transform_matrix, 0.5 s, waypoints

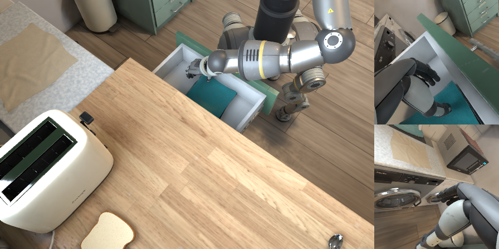R 550 23 1115, 1 0 -100, 100 0 1, 81, tips 13 -10 103, 18 89 104, 3 89 105, -11 90 102, -24 88 86. L 400 340 797, -9 -2 -100, -70 71 5, 44, tips 12 -11 104, 18 -67 105, 4 -67 105, -11 -68 102, -23 -70 92. Camera 481 965 1696, -1 -43 -90, -99 9 -4
right matrix: 0.001 1.000 0.005 0.550 1.000 -0.001 0.001 0.023 0.001 0.005 -1.000 1.115; gripper: 0.081; thumb: 0.013 -0.010 0.103; index: 0.018 0.089 0.104; middle: 0.003 0.089 0.105; ring: -0.011 0.090 0.102; little: -0.024 0.088 0.086
left matrix: -0.707 -0.701 -0.092 0.400 -0.703 0.711 -0.020 0.340 0.080 0.050 -0.996 0.797; gripper: 0.044; thumb: 0.012 -0.011 0.104; index: 0.018 -0.067 0.105; middle: 0.004 -0.067 0.105; ring: -0.011 -0.068 0.102; little: -0.023 -0.070 0.092

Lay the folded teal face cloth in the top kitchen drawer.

right matrix: 0.000 1.000 -0.001 0.551 1.000 0.000 0.000 0.022 0.000 -0.001 -1.000 1.115
left matrix: -0.708 -0.702 -0.081 0.396 -0.705 0.710 0.009 0.341 0.051 0.063 -0.997 0.785; gripper: 0.042; thumb: 0.013 -0.011 0.104; middle: 0.004 -0.066 0.105; ring: -0.011 -0.065 0.102; little: -0.023 -0.068 0.092
